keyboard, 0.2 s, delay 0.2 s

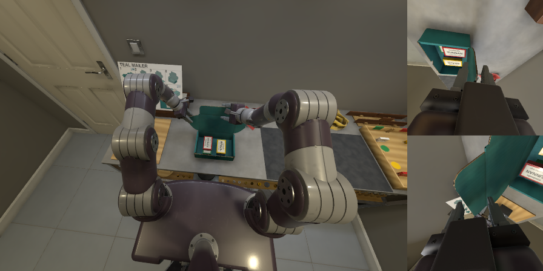R 112 575 511, -48 56 67, -7 74 -67, 56. L -80 674 542, 46 89 4, 10 -10 99, 33. Base. Head 6 58. Camera 862, 0 85 53, 100 0 0

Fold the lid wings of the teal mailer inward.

R> a2 f1 s17 L> a1 f1 s9 x33
